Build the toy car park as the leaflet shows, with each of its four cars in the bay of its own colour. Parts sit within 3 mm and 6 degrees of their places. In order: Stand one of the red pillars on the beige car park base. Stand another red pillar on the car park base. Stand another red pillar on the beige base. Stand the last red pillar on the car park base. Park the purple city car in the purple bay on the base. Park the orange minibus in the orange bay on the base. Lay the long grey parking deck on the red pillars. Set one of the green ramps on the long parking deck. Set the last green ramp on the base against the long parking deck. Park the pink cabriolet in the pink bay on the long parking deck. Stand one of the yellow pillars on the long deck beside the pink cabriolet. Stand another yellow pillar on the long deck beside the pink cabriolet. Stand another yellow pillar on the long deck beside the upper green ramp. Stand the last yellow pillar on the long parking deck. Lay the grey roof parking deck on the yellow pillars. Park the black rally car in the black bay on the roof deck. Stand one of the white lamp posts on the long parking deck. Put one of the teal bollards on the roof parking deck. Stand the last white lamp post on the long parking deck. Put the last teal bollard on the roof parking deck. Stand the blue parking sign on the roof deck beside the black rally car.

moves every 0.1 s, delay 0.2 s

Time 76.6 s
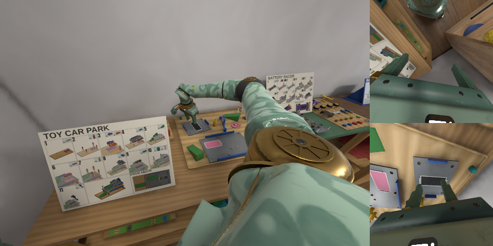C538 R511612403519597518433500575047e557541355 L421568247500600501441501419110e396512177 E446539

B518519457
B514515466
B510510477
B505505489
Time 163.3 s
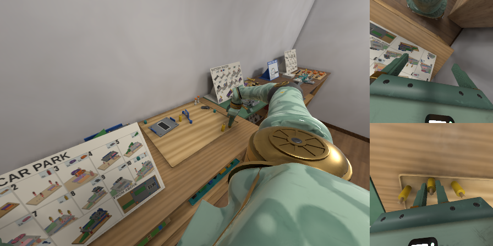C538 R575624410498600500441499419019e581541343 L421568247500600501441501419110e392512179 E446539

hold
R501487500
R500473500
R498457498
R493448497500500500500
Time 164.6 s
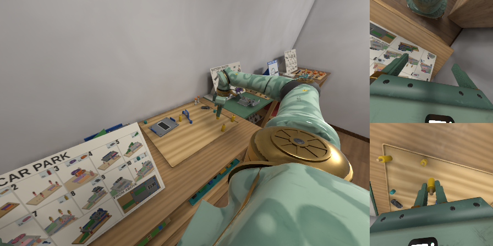C538 R546599400500600502460501408019e587537339 L421569247500600501441501419110e392512179 E446539

R440499477500487501500
R440499478499487500500
R439499478499487500500e465501518
R439499478500488500500e460499517
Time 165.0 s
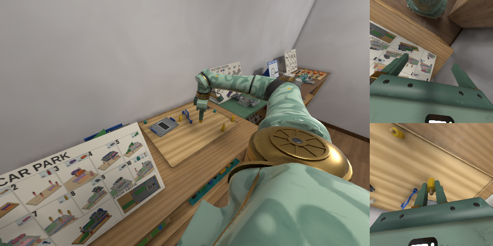C538 R520598390499600501478501403019e578539345 L421568247500600501441501419110e392512179 E446539

R440498479500488501500
R441499478500488501500
R441499479500487501500
R441499479500487500500
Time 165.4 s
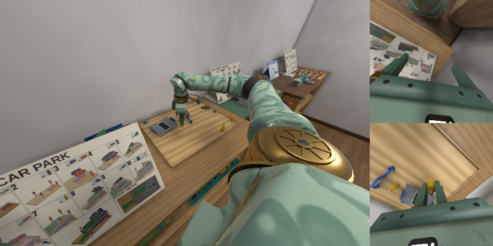C538 R493598381500600501496501400019e561539353 L421568247500600501441501419110e393512179 E446539

R440499479500488500500
R440499479500488501500
R440499479500488501500
R441498478500487500500
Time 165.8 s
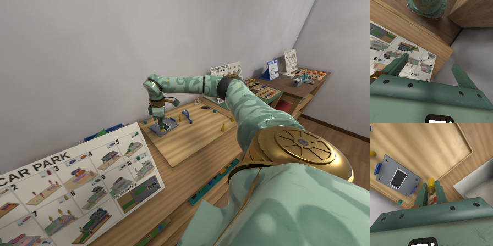C538 R467598372500600500515500401019e538540356 L421568247500600501441501419110e393512179 E446539

R441498478501487500500
R440499479501488501500
R442500480500488501500
R447502482500488501500
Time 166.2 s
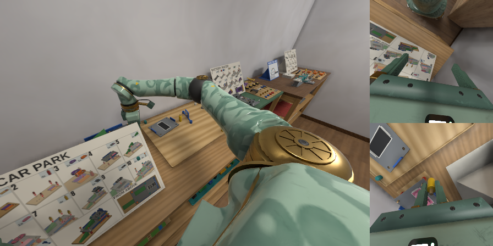C538 R441597362501600500534500406019e513540352 L421568247500600501441501419110e393512179 E446539

R463508487501491501500
R480513493
R492510498
hold
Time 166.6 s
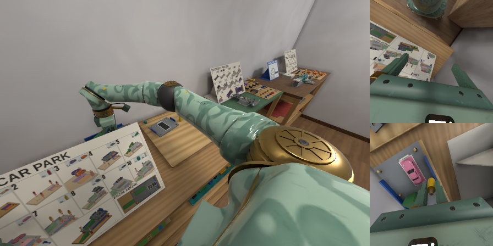C538 R420599355501600500549500413019e491540340 L421569247500600501441501419110e393512180 E446539

hold
hold
hold
hold
R501500501
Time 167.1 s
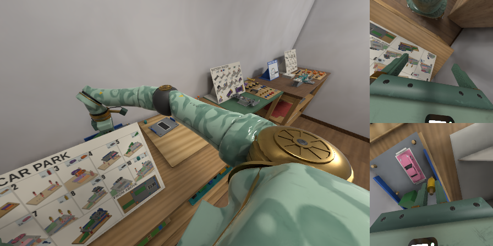C538 R417602354500600501549500413019e488542338 L421568247500600501441501419110e393512179 E446539

hold
R501499501
hold
hold
R501500499
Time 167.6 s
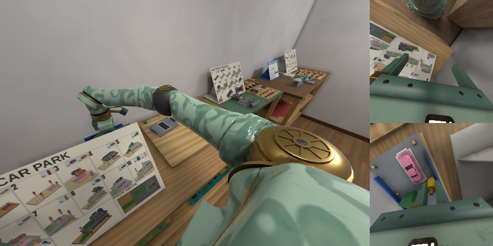C538 R417602354500600500549500413019e488542338 L421568247500600501441501419110e393512179 E446539

R502502499
R502503498
R502504498
R501504499
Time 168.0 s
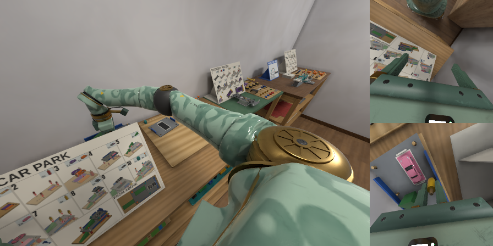C538 R418602354500600501549500413019e488542338 L421568247500600501441501419110e393512179 E446539

R501503500
R501502500
R500502500
R500502499
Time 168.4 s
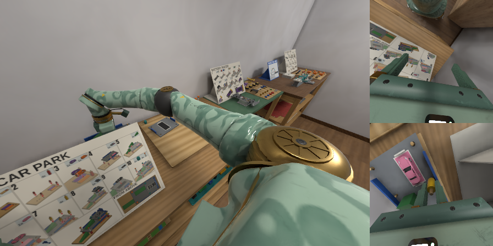C538 R418604354500600500549500413019e489543338 L421568247500600501441501419110e393512179 E446539

R501504499
R501505500
R501504500
hold
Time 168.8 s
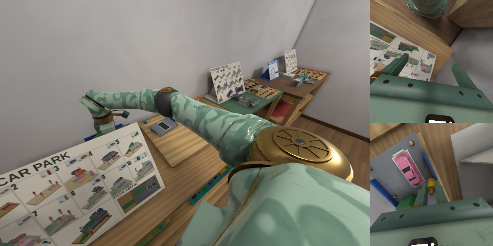C538 R418606354500600500549501413019e489544338 L421568247500600501441501419110e393512179 E446539

hold
hold
R500499500500500500510
hold
hold
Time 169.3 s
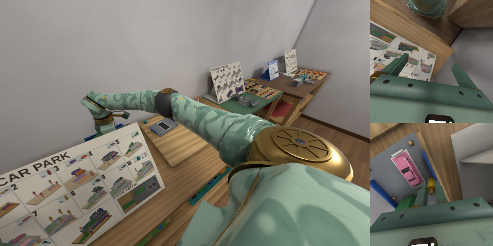C538 R418606354500600500549500413019e489545338 L421568247500600501441501419110e393512179 E446539

hold
R501493500
R501481500
R509471502500501500500
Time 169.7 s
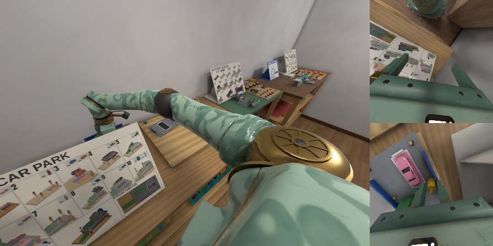C538 R418606354500600500549500413029e489545338 L421568247500600501441501419110e393512179 E446539

R524466508500503500500
R541474514500506500507
R554491518499509500500
R560503519499510499500
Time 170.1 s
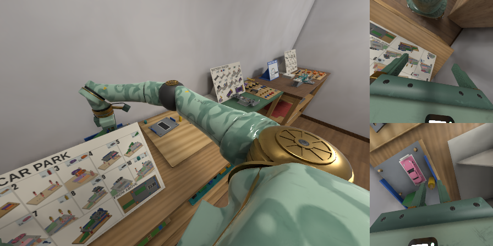C538 R423596356500600501548501412029e495539343 L421569247500600501441501419110e393512179 E446539

R561507519499510499500
R561507519499509499500
R562507520499509499500
R562508520499510499500
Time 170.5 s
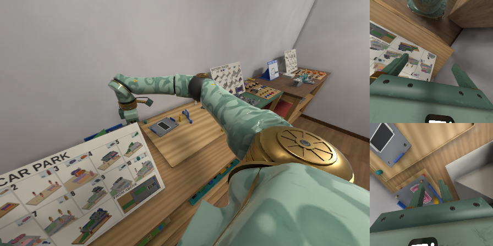C538 R447595363500600501535501406036e519538354 L421569247500600501441501419110e393512179 E446539

R562508520500510500500
R561507520500509500500
R562507519500509499500
R561507519500510499500
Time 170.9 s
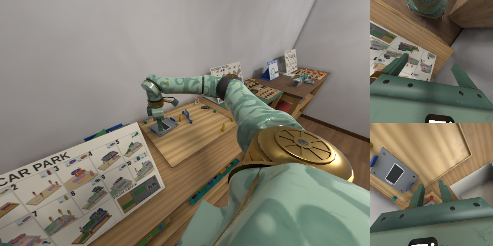C538 R473598372500600500522500402036e544540356 L421568247500600501441501419110e393512179 E446539

R561507520500510499500
R561506520499509499500
R560506519499509500500
R560507519500509500500
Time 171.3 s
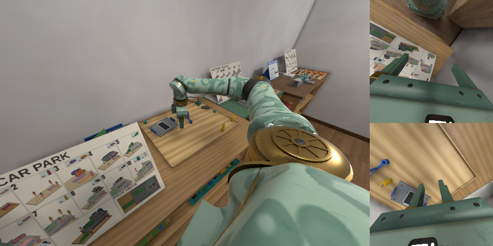C538 R499601381500600500507500400036e565540351 L421568247500600501441501419110e392512179 E446539

R560506519500509499500
R561506520500509499500
R560507520501509499500
R559507519501510499500e519500487
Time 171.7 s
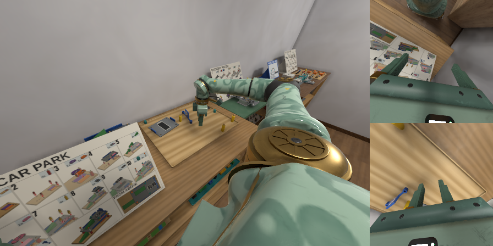C538 R525604390500600499494499400036e580539344 L421568247500600501441501419110e392512179 E446539

R557506518500510500500e515502490
R548505516500508500500e510502492
R536503511500505499500
R521502506500503499500
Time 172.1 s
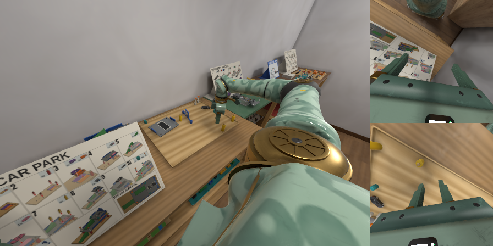C538 R551607398500600500479499402036e589538338 L421568247500600501441501419110e393512179 E446539

R508500503
hold
hold
R500500499
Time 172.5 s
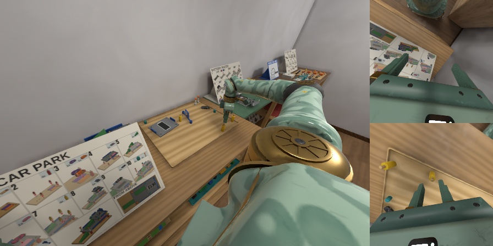C538 R561609402500600499474499403036e590538337 L421569247500600501441501419110e392512179 E446539

R500504498501501501500
R500512497501501502500
R500520497500501502500
R500525498
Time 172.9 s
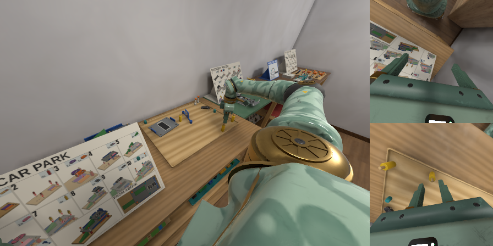C538 R561610401499600500473500404036e590538336 L421568247500600501441501419110e393512179 E446539

R500523499
R500516499
R501510500
R501507500
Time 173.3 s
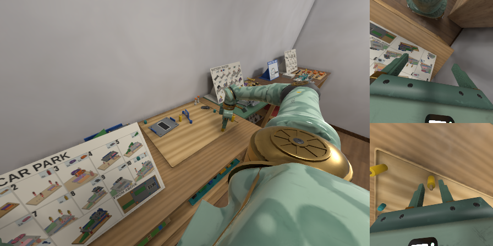C538 R561620401498600500473499404036e589539338 L421568247500600501441501419110e392512179 E446539

R500505500
R500503500
R500501499
R500500499
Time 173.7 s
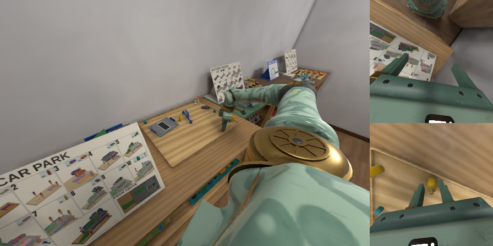C538 R561623401498600500473500404036e587540339 L421568247500600501441501419110e392512179 E446539

hold
R500500500500500500464
hold
hold
hold
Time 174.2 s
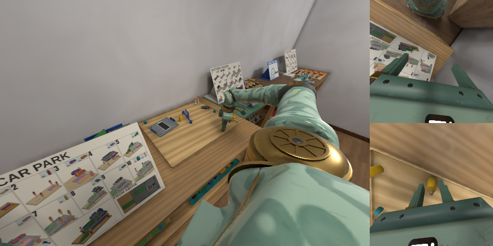C538 R561624401498600500473500404036e587540339 L421568247500600501441501419110e392512179 E446539

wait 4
R500499498
hold
hold
hold
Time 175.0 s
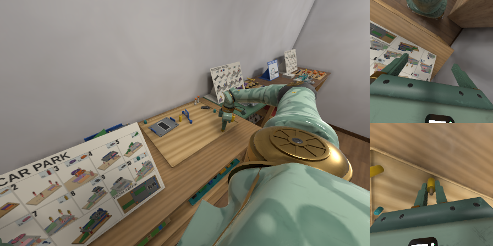C538 R561624400498600500473500404019e587540339 L421568247500600501441501419110e392512179 E446539

R497488499
R490476497
R472474493500496500500
R453479489500492500500
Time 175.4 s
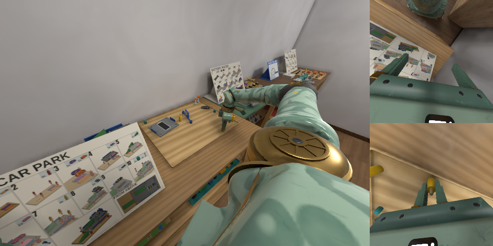C538 R560622400498600500473500404019e588539338 L421568247500600501441501419110e392512179 E446539

R442485487500490499500
R438489485500490500500
R438491485500490500500
R438491485499489500500
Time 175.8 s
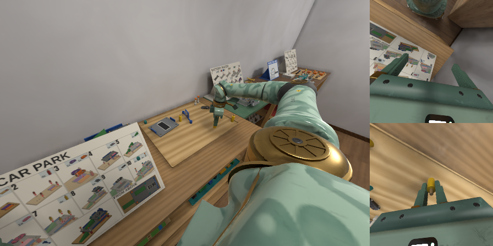C538 R543612396499600500482500402019e586539340 L421569247500600501441501419110e392512179 E446539

R437491485499489500500
R437491485500490501500e464500518
R438491485500490501500
R438490485500490500500
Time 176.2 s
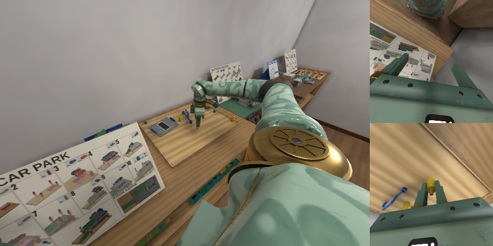C538 R516609390500600500499500400019e574540348 L421568247500600501441501419110e392512179 E446539

R438491485500490500500
R438490485500490500500
R438490485500490500500
R438490485501490501500e446495503
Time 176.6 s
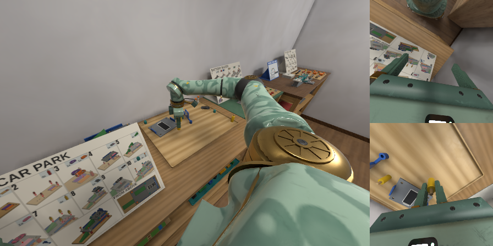C538 R485604382500600499516499401019e549540355 L421569247500600501441501419110e392513179 E446539

R438491485501490501500
R439491485500490500500
R440492485500490500500
R444495486501490501500
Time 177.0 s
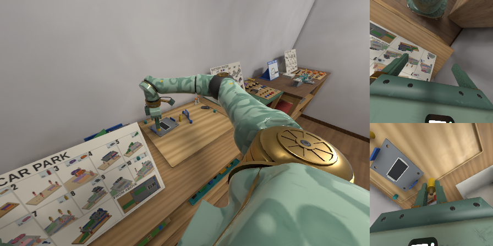C538 R461600377500600500528500404019e531538356 L421568247500600501441501419110e393512179 E446539

R460503490501493501500
R478510494
R492509498500499500500
hold
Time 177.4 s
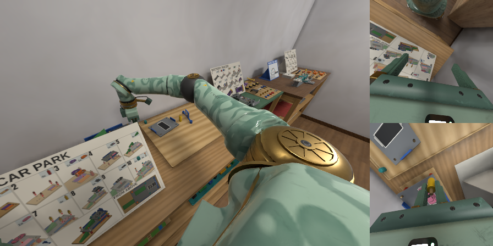C538 R438599371500600500541500409019e508538350 L421568247500600501441501419110e393512179 E446539

hold
R501500500
hold
hold
hold
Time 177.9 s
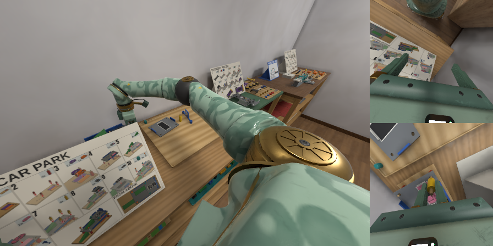C538 R436601370500600500542500409019e505539348 L421568247500600501441501419110e393512179 E446539

R501499501
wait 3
R500501499500500501500
R501503500499500502500
R502504500499500502500
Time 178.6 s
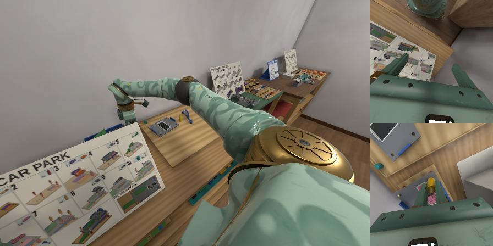C538 R436601371500600500542500409019e505539348 L421568247500600501441501419110e393512179 E446539

R502504500499500502500
R501504500
R501503500
R501503499
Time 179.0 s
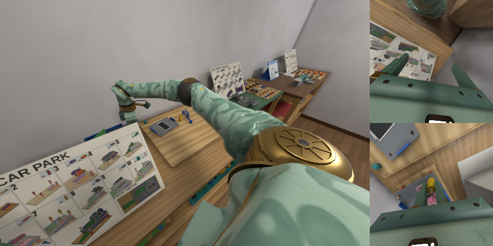C538 R437603371498600499542500409019e507541349 L421568247500600501441501419110e393512179 E446539

R501502499
R500502500
R500504500
R501506499
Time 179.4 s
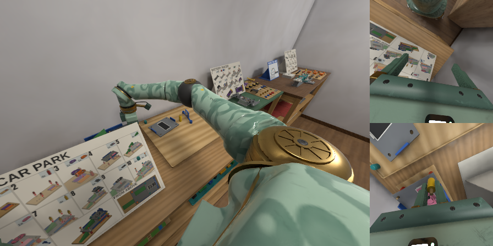C538 R437604371497600498542500409019e507542349 L421568247500600501441501419110e393512179 E446539

hold
R500500500
hold
hold
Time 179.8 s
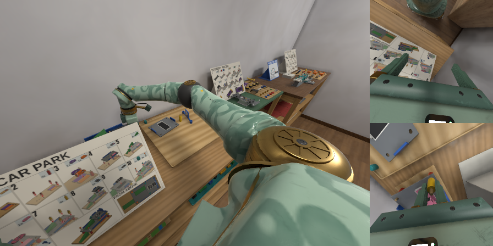C538 R437606371497600498542500409019e507543349 L421568247500600501441501419110e393512179 E446539

R501499500500500500510
hold
hold
R500490500
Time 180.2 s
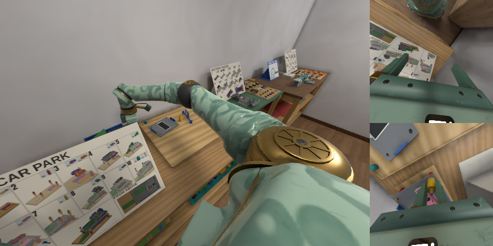C538 R437606371498600498542499409029e507543349 L421568247500600501441501419110e393512179 E446539

R501478500
R510469504500494501500
R522468510499485501507
R536480518498475501500
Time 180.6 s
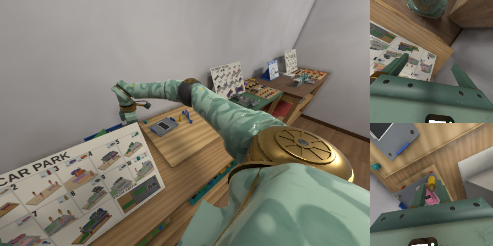C538 R437602371497600498542500409029e507540349 L421568247500600501441501419110e393512179 E446539

R547495524497467502500
R554504527497463502500
R556506527497461502500
R556506526496461501500
